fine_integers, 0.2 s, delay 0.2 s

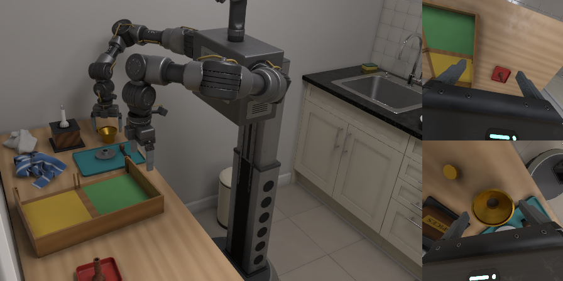R 419 -470 67, 0 0 -100, -84 54 0, 110. L 538 233 326, 0 0 -100, 0 100 0, 110. Base. Camera 957 1265 1010, -48 -73 -49, -85 52 5
41881,-46990,6735,15063,-27569,-44,11000,53836,23283,32621,7,-31411,-4,11000,0,0,0

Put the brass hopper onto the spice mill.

41855,-46981,5770,15057,-27576,-66,11000,53817,23293,32633,12,-31416,-1,11000,0,0,2
